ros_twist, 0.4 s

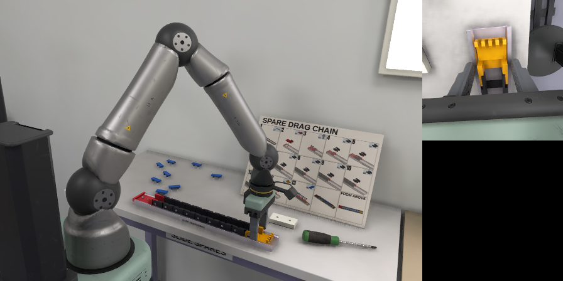R 369 -278 36, 0 0 -100, -100 2 0, 54. Base. Camera -469 -567 603, 83 45 -32, 48 -88 2

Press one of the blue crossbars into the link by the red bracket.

twist: {linear: {x: 0.002, y: 0.019, z: 0.040}, angular: {x: 0.00, y: 0.00, z: 0.00}}
gripper: {position: 0.054}
cmd_vel: {linear: {x: 0.000, y: 0.000}, angular: {z: 0.000}}
